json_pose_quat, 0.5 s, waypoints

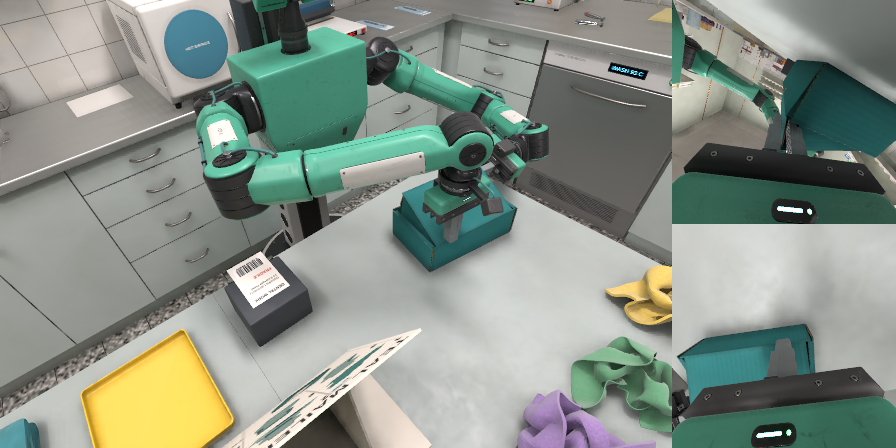R 658 -30 87, 0 1 -100, -8 -100 -1, 0. L 544 139 89, -8 -100 0, 96 -8 -29, 9. Camera 997 -460 625, -64 35 -68, 55 83 -10
{"right": {"position": [0.658, -0.030, 0.087], "rotation": [0.005, -0.999, 0.042, -0.001], "gripper": 0.000}, "left": {"position": [0.544, 0.139, 0.089], "rotation": [0.399, 0.445, 0.550, -0.583], "gripper": 0.009}}

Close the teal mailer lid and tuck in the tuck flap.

{"right": {"position": [0.658, -0.030, 0.078], "rotation": [0.002, -0.999, 0.041, 0.000]}, "left": {"position": [0.546, 0.149, 0.088], "rotation": [0.399, 0.445, 0.549, -0.584]}}
